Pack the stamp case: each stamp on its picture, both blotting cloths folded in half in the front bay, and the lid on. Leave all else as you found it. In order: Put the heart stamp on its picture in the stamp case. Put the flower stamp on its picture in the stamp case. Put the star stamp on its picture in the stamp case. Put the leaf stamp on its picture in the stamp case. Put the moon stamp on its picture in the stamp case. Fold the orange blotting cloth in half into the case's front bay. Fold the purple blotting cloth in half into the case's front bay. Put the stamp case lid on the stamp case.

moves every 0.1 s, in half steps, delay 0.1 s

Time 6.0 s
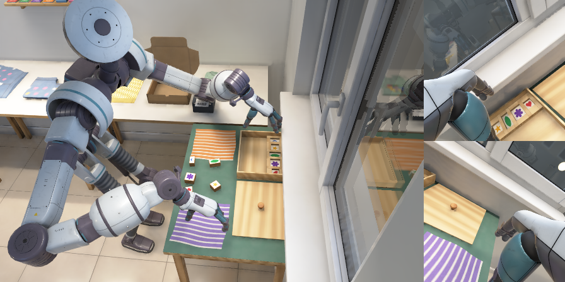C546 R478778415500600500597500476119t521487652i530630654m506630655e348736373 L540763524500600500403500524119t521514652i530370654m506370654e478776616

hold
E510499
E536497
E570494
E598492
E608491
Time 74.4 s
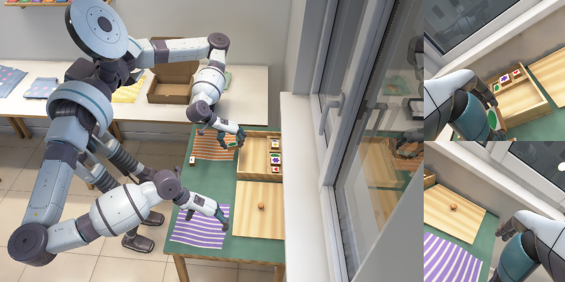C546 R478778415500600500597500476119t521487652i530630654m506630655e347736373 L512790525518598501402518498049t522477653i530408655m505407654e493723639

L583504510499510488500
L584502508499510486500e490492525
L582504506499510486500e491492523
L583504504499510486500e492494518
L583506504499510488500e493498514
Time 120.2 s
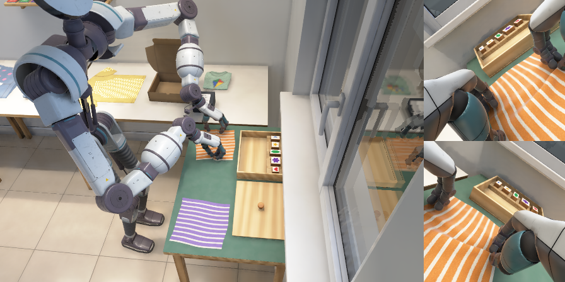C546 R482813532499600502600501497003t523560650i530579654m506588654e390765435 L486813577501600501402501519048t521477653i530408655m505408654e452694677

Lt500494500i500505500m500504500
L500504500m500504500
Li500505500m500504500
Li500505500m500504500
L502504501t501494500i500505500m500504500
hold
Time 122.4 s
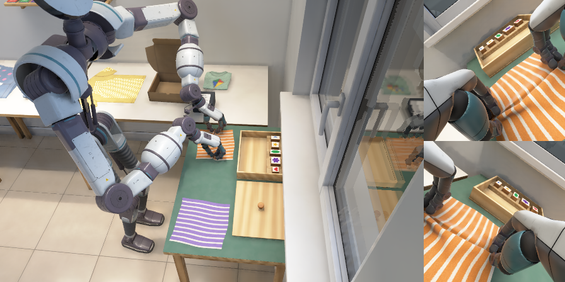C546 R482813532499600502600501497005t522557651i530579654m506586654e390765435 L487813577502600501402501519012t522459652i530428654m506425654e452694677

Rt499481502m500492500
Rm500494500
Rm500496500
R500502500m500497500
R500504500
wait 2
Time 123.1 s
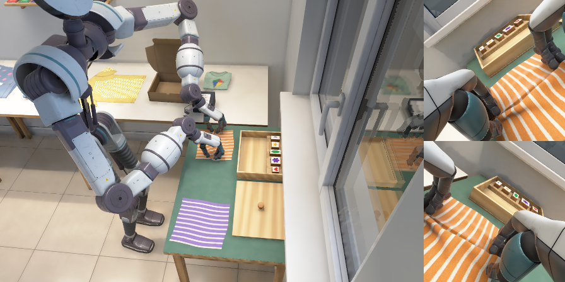C546 R482813532500600502600500497020t521538653i530578655m506578654e390765436 L487813577502600501402501519012t522459652i530429654m506425654e452694677

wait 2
Rt501499500
hold
Rm501499499
hold
Ri500498500m500498499 Lt500502501
R500504500t500504500i500495500m500496500 Lt500494499i500504499m500503499
Ri500494499 Lt502483495i500511496m500507497
Rt500504500i500493499m500496500 L500502500t503472489i499518492m500511495
Rt500504500i500498499m500496500 L502502500t503474489i499516493
Rt500504500m500496501 Lt503477490m500505498
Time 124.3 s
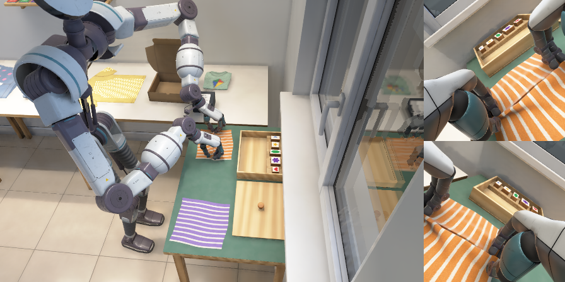C546 R482813532500600502600500497011t521541653i530574655m506572654e390765436 L486814577501600501402501519000t521451650i529433652m506434650e452694677

Rt500505500m500496501 L500504500m500503500
Rt500505500m500495500 Lt504477490i500517493m500503500
Rt500505500m500494500 Lt504476490i500518493m500504499
R498506500t500505500i500501500m500499499
Rt500505500 Lt504475490i499519493m500504499
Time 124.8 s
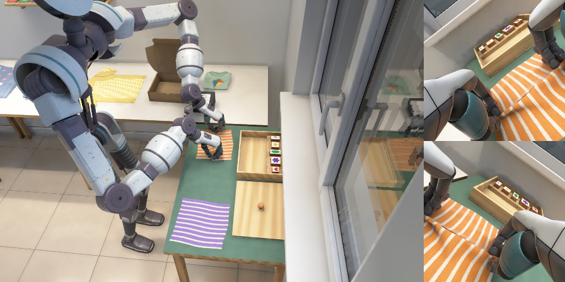C546 R482813532500600502600500497003t522548654i530575654m506568655e390765436 L487814577502600501402501519000t522450650i530433653m506436651e452694677

Rt500505499 Li499519492
Rt500506499 Lt504474489i500520492m501504499
Rt501510497i500494499m500497499 Lt505473488i502521491m501505498
Rt502521491i500486495m500492497
Rt504533485i499478492m500489495 Lt505472488
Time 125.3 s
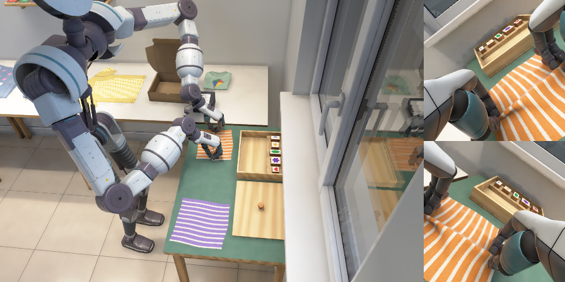C546 R482813532499600502600501497000t521552653i530575654m506568654e390765436 L486813577502600501402501519000t519451651i526434653m506437651e452694677

Rt504533484m501489495
Ri499482493
Rm501490495
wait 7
R500506498
hold
L500506502i503521491
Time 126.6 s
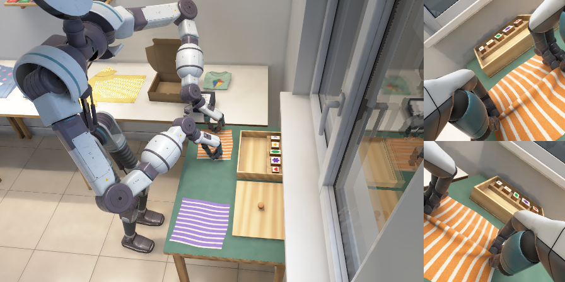C546 R482813532500600502600500497000t522555652i530572654m506567654e390765436 L486813577502600501402501519000t519451651i526434654m506437651e452694677

hold
Lm500505498
hold
R502504500 L500504500t505471488
R502500500 L500500500i501521491m501506498
R500494500 L502496500m501506497
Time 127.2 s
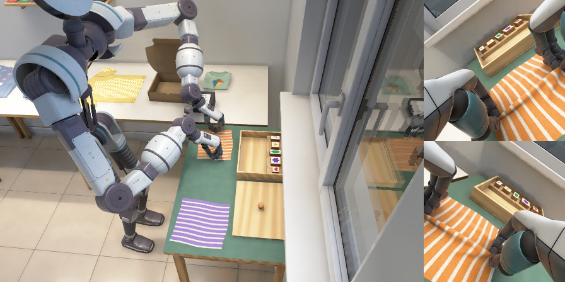C546 R482813532499600502600501497000t522555652i530572654m506567654e390765436 L486813578502600501402501519000t521450652i530434654m506437652e452694678

R500486500 L502488500t504471487i499522490
R500480500 L500480500t503471487i494521491m500507497
R500476498 L498474500
R500474498 L498474500
R500474500 L498474500t504470487i495522490m501507497
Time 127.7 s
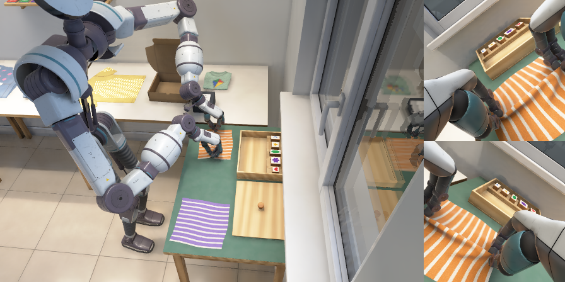C546 R482808532500600502600501497000t522555652i530572654m506567654e391764435 L486808577502600501402501519000t521449652i534436655m505439652e451692680

R500474500 L500476500
R500476500 L500478500e501484504
R500480500 L500480498t505469486i496523489
R500486500 L500484498i496524489m501508496
R500488500 L500490500
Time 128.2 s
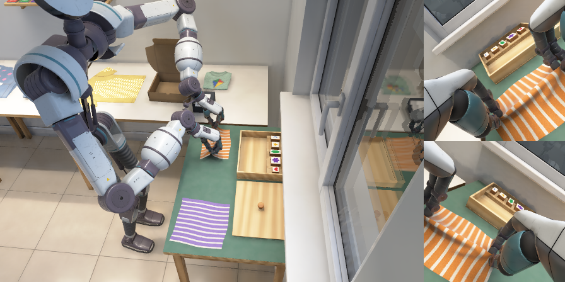C546 R482802532499600502600501497000t522555652i530572654m506567654e392764435 L486802577502600501402501519000t520449652i531435655m505438653e450689681

L500496500
L500500500
R500502500
hold
R500500500 L500500500
R500494500e505494497 L500494500
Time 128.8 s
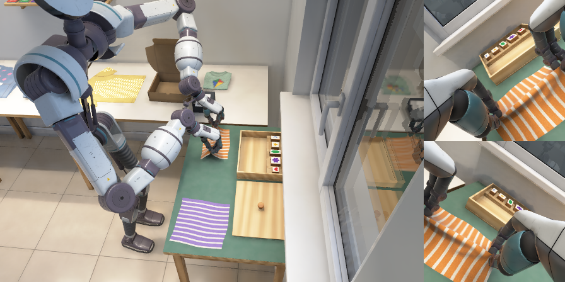C546 R482801532499600502600501497000t522555652i530572654m506567654e393763435 L487802577502600501402501519000t520449652i531435655m505439653e450688681

R500486500e507492496 L500486500
R500478500e509492496 L500478502
R498474500 L500476502
R500468498 L502470500
R503464497 L503464497
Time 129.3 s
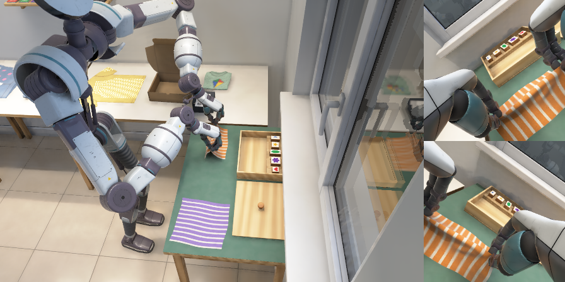C546 R482796532499600502600501497000t522555652i530572654m506567654e395762434 L487796577502600501402501519000t520449652i531435655m505439653e449686683

R503464497 L503462497
R503466497 L503464497
R505466497 L505464497e499480504
R506468492 L509468494
R511474485 L513474484
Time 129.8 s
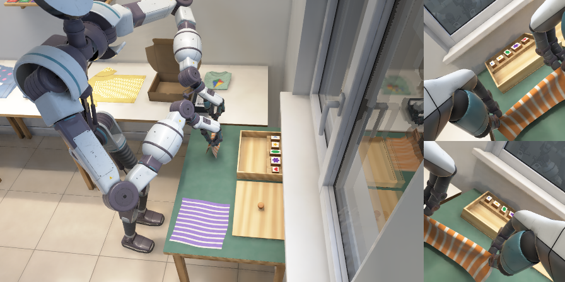C546 R483787531500600502600501497000t522555652i530572654m506567654e398760434 L488787576502600501402502519000t520449652i531435655m505439653e448681684

R515482478 L515484478
R518490471e503484479 L518490471
R517496467e498484474 L517494469
R516498465e496486474 L517496467
R515498468e495488479 L517498467
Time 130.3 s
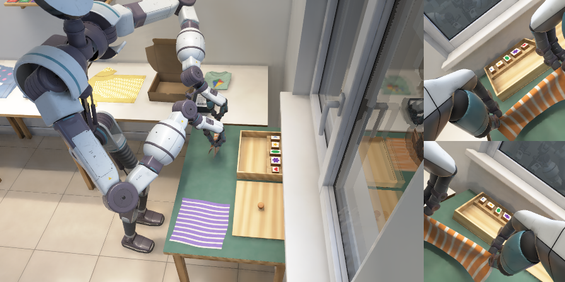C546 R487784523499600502600501497000t522555652i530572654m506567654e398756429 L492784569501600501402501519000t520449652i531435655m505439653e454681679

R515496468 L516500465
R517496467 L516500465
R517500467 L517500467
R515502469 L517498467
R513500470 L516498471e526496471
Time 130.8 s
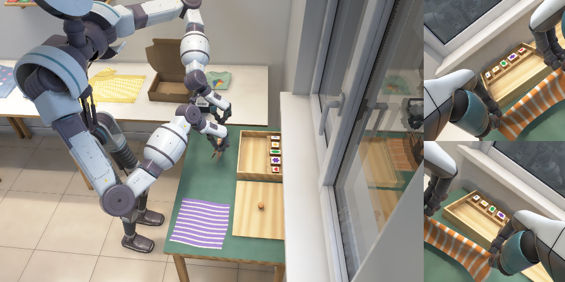C546 R491784515499600502600501497000t522555652i530572654m506567654e397753424 L496784561501600501402501519000t520449652i531435655m505439653e461682671

R512500472 L512500474
R509500479 L512500481
R507500486 L507500486
hold
hold
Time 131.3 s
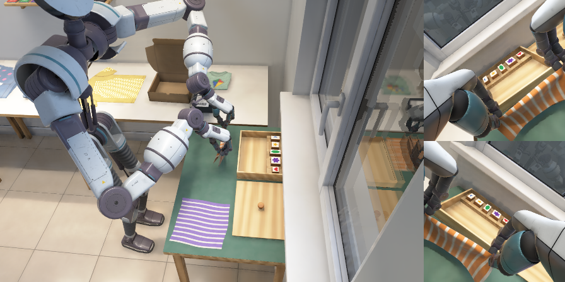C546 R493784510499600502600501497000t522555652i530572654m506567654e396752421 L499784556501600501402501519000t520449652i531435655m505439653e465682666

hold
hold
hold
hold
hold
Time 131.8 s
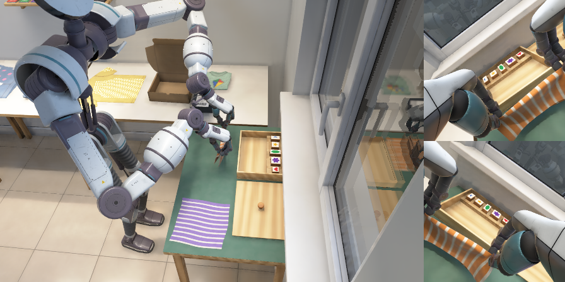C546 R493784511499600502600501497000t522555652i530572654m506567654e396752421 L499784556501600501402501519000t520449652i531435655m505439653e464682667

L500500500
hold
hold
hold
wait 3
R504502499 L506502499
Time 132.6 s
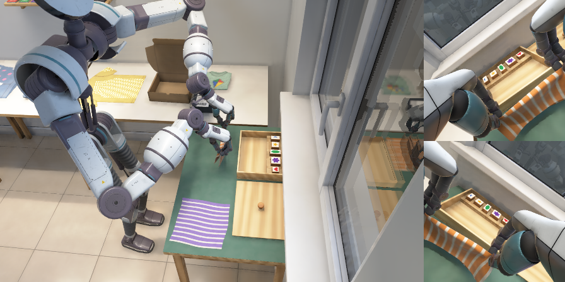C546 R493784511499600502600501497000t522555652i530572654m506567654e396752421 L499784556501600501402501519000t520449652i531435655m505439653e464682667

R510504500 L510506500
R518508498 L518510498
R522510499 L522512499
R526514498 L526512498
R526514498 L528512497
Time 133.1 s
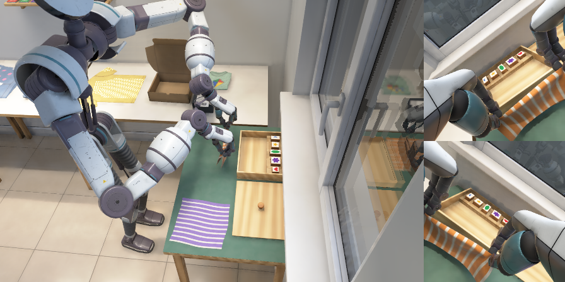C546 R497786510499600502600501497000t522555652i530572654m506567654e397752423 L503786556501600501402501519000t520449652i531435655m505439653e465683665

R528514497e512494505 L530512497
R530512497 L530512495
R530512495 L530512497
R528514497 L528516497e511500485
R530514497 L528514497
